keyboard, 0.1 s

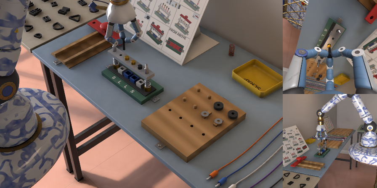R -93 832 1161, 1 100 0, 75 0 66, 10, tips 0 -13 131, 11 6 131, -11 6 131. Base. Camera 988, -3 67 74, 100 5 0

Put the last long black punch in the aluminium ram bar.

> a4 f7 w5 x10 middle 1 0 0
